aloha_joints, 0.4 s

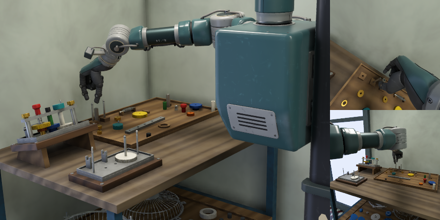R joints 91 30 -97 60 -112 50 -139, 774 -167 97, 8 0 -100, 100 -1 8, 16, tips 15 25 125, 15 68 126, 7 43 75, -10 40 66, -21 39 60. Torso joints 633. Camera -471 956 518, 62 -74 -27, -77 -64 -3
[1.581, 0.527, -1.686, 1.048, -1.958, 0.876, -2.434, 0.16, 0.015, 0.025, 0.125, 0.015, 0.068, 0.126, 0.007, 0.043, 0.075, -0.010, 0.040, 0.066, -0.021, 0.039, 0.060, 0.633]

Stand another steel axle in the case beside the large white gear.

[1.534, 0.518, -1.701, 1.035, -1.999, 0.823, -2.401, 0.16, 0.015, 0.025, 0.125, 0.015, 0.068, 0.126, 0.007, 0.043, 0.075, -0.010, 0.040, 0.067, -0.020, 0.039, 0.060, 0.633]
